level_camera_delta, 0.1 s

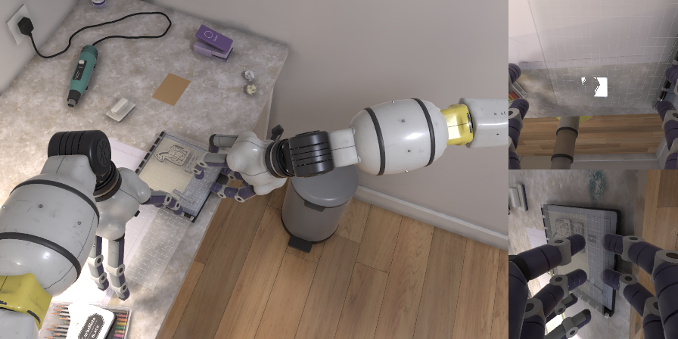R -42 1095 641, -62 73 28, 66 69 -30, 21, tips 29 -23 235, 29 23 234, -29 23 234, -29 -23 234. L -201 1093 437, 20 97 -12, 44 2 90, 202, tips 30 117 234, 29 -117 234, -29 -117 234, -29 117 234. Camera 1143, 5 86 51, 100 -6 0

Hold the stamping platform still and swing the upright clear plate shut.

R507504496500500500499t500500500i500500500m500500500r500500500 L499503498497499501492t500496501
